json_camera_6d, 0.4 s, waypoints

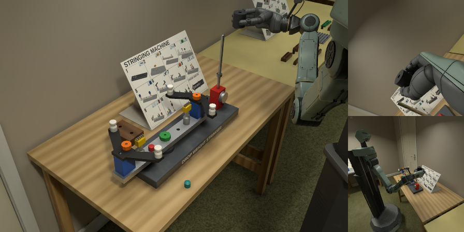R 256 -378 1344, -95 19 -23, -30 -51 81, 40, tips 14 27 148, 27 85 150, 5 87 150, -16 74 145. Base. Camera 895, 1 -81 -59
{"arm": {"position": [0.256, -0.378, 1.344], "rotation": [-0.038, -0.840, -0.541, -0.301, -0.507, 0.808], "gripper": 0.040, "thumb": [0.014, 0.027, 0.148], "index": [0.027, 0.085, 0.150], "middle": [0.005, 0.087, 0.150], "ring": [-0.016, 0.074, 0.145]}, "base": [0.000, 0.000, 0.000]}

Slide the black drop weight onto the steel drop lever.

{"arm": {"position": [0.252, -0.380, 1.338], "rotation": [-0.040, -0.840, -0.542, -0.313, -0.504, 0.805], "gripper": 0.025, "thumb": [0.021, 0.061, 0.137], "index": [0.026, 0.062, 0.143], "middle": [0.005, 0.074, 0.146], "ring": [-0.016, 0.074, 0.145]}, "base": [0.000, 0.000, 0.000]}
